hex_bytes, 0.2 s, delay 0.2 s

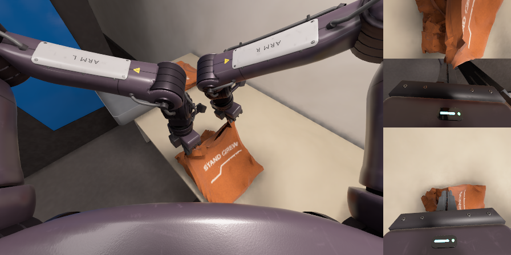R 161 458 367, 40 91 13, 63 -17 -76, 2. L -18 458 220, 10 99 -12, 63 -16 -76, 2. Base. Head 0 55. Camera 656, -1 82 58, 100 1 0

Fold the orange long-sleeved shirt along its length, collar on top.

7B67558977B38157E8FFF7F975A8AF798809805FDE800800800800800
